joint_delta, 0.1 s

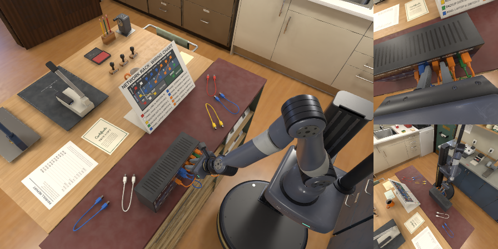R joints 55 33 113 83 -23 125, 254 -429 1004, 1 -68 -73, -100 0 0, 25. Torso joints 583. Base. Camera 673 -162 2005, -48 -33 -82, -57 82 0

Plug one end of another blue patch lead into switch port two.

R494485511518497486500 B500500500
